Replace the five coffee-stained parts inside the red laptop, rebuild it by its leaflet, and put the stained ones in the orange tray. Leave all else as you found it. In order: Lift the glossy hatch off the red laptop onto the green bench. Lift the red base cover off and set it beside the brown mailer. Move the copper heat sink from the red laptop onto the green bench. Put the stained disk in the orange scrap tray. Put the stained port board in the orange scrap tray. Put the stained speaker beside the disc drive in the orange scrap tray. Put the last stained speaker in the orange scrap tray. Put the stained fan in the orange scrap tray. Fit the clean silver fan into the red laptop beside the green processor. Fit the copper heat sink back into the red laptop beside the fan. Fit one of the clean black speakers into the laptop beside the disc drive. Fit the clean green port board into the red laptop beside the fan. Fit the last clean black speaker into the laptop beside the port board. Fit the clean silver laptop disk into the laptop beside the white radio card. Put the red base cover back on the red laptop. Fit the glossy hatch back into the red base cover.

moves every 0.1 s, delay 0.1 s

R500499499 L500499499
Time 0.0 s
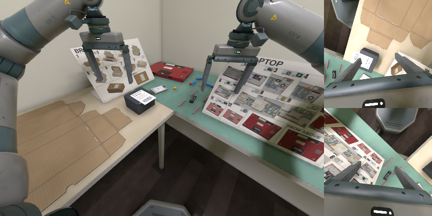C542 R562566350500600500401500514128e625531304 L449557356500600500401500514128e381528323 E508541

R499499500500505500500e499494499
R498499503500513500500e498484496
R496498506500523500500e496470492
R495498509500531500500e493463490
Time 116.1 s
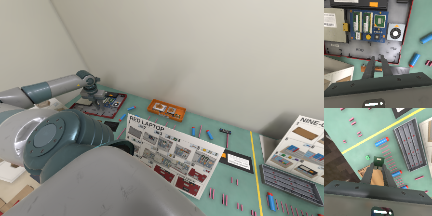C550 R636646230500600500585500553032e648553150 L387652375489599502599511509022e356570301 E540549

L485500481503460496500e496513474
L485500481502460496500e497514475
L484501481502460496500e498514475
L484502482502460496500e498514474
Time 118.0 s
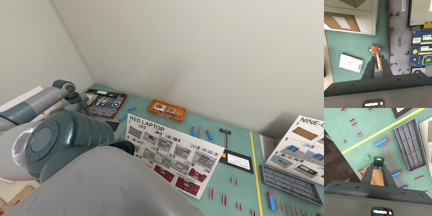C550 R636646230500600500585500553032e648553150 L374657359500600500514500599022e355584277 E540549

L501515497
L501521498e503510499
L500518499500499500500
L500511499
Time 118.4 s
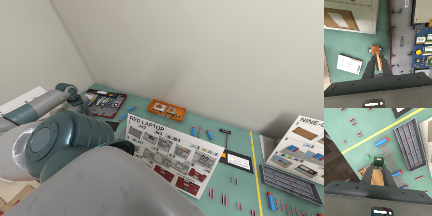C550 R636646230500600500585500553032e648553150 L374662358500600500514500599022e355585276 E540549

hold
hold
L500500499500500500478
hold
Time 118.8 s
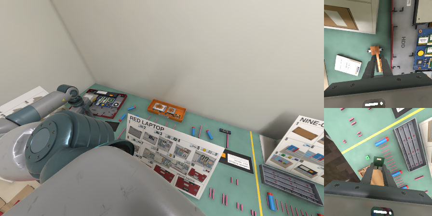C550 R636646230500600500585500553032e648553150 L374664358500600500513500599022e356587276 E540549

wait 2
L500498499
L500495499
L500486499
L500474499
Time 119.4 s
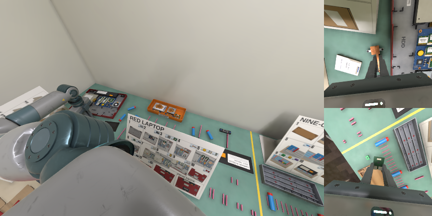C550 R636646230500600500585500553032e648553150 L374663358500600500513500599009e356587276 E540549

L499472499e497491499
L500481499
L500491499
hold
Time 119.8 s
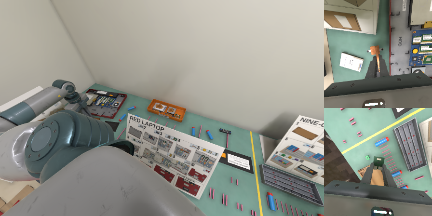C550 R636646230500600500585500553032e648553150 L374655358500600500513500599010e355584276 E540549

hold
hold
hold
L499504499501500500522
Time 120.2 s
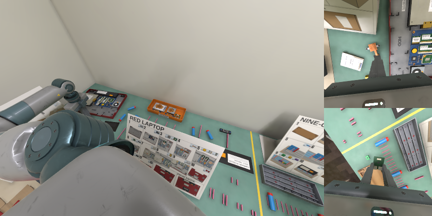C550 R636646230500600500585500553032e648553150 L374655358500600500513500599000e355583276 E540549

L499507499
L499507499
hold
hold
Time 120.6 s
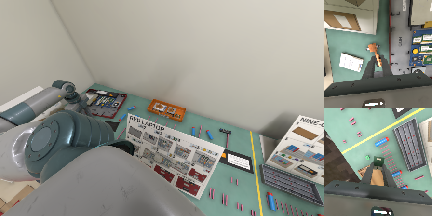C550 R636646230500600500585500553032e648553150 L374657358500600500513500599022e355584276 E540549

hold
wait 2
L496499496500493500500
L493499494500487500500
L493501495500487500500e502507494
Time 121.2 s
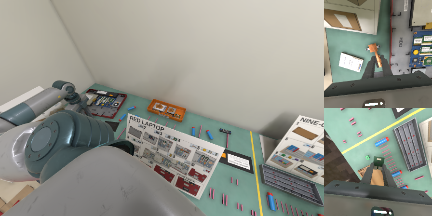C550 R636646230500600500585500553032e648553150 L374657358500600500509500600022e355584275 E540549

L496505497
L498514499
L499521499
L499518499
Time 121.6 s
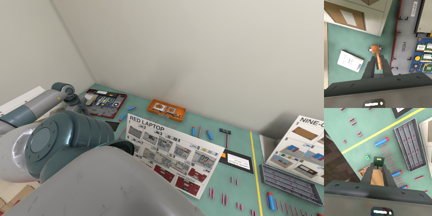C550 R636646230500600500585500553032e648553150 L372660357500600500500500600022e355586274 E540549

L500510499
hold
hold
L500500499500500500478
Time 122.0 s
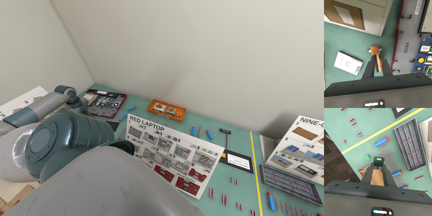C550 R636646230500600500585500553032e648553150 L372664357500600500500500600022e356588274 E540549

hold
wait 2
L500498499
L500495499
L500486500
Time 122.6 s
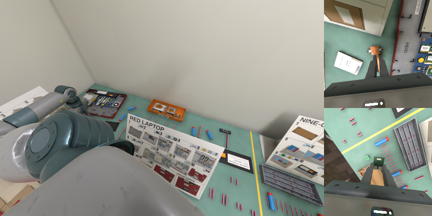C550 R636646230500600500585500553032e648553150 L372663357500600500500500600009e356587274 E540549

L499474500e498493500
L500472499e498493500
L499481499
hold
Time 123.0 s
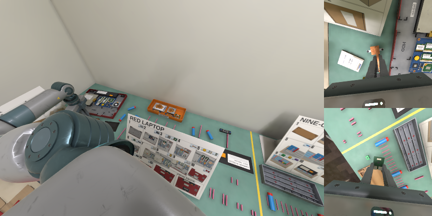C550 R636646230500600500585500553032e648553150 L372657357500600500500500600009e355586274 E540549

hold
L500499499
hold
L501498501
L506496511500501500500
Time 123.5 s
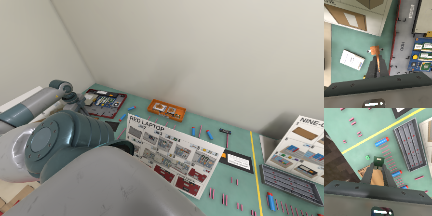C550 R636646230500600500585500553032e648553150 L372655357500600500500500600009e355585274 E540549

L513493523500503500500
L522493539500505500500e503495544
L528494550500506500500e507495556
L531496557500507500500e511494564
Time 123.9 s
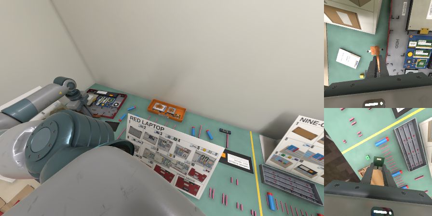C550 R636646230500600500585500553032e648553150 L376654364500600500503500600009e355583282 E540549

L532497558500507500500e514490565
L532498558501508500500e516484564
L533498558501508500500e520482564
L533499558501507500500e523475564
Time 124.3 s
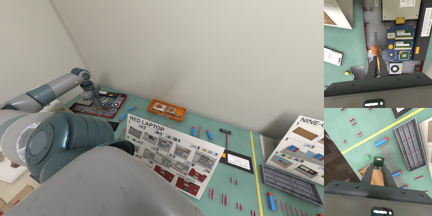C550 R636646230500600500585500553032e648553150 L387653384500600499511501599009e359580304 E540549

L531501557501507500500e526462565
L526503548501506500500e525458556
L520505536502505500500e522465543
L512504520
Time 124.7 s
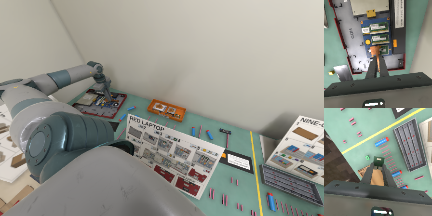C550 R636646230500600500585500553032e648553149 L397654403499600499520502598009e368568327 E540549

hold
hold
L500499499
hold
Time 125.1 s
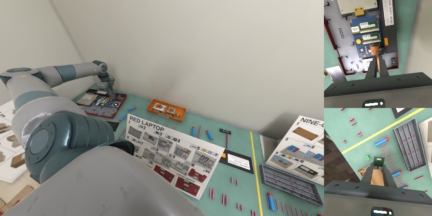C550 R636646230500600500585500553032e648553149 L400655409500600500522500598009e371564332 E540549

hold
L501501499499500499500
L501504499
L501508499
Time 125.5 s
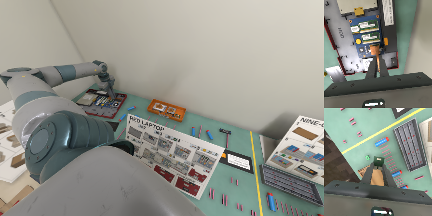C550 R636646230500600500585500553032e648553149 L401655409500600500522500598009e371563333 E540549

L500511499e504492507
L500511499
L500509499
L501506499
